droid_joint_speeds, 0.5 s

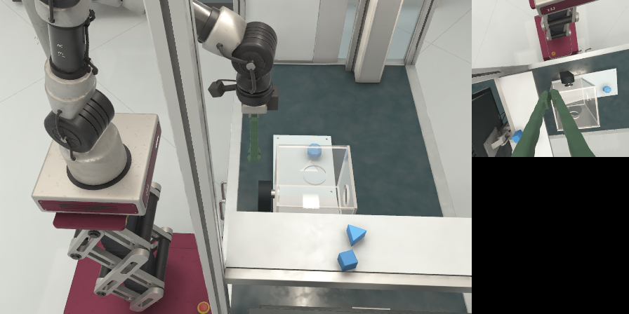R joints 17 8 8 110 -7 61 -7, 446 -94 454, 0 -8 -100, -1 100 -8, 0. Torso joints 330. Camera 464 -700 1232, -6 61 -79, 100 5 -3

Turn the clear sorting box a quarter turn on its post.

[-0.35, 0.44, 0.06, -0.28, -0.19, -0.10, 0.50, 1.00, 0.000]
